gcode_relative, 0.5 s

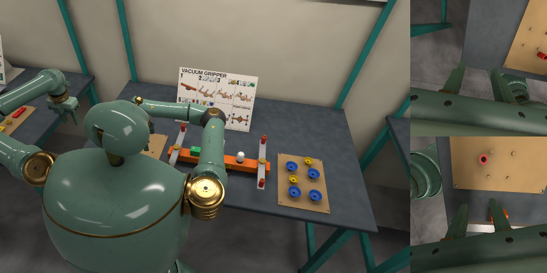R 389 74 168, 0 -1 -100, 96 28 0, 37. L 391 402 242, 0 0 -100, -1 -100 0, 45. Base. Camera -317 -293 1019, 68 11 -72, 18 -98 3

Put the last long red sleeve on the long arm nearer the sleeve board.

T1 G91 G1 X7.0 Y59.5 Z-72.6 A-0.2 B0.3 C2.7 S36.7
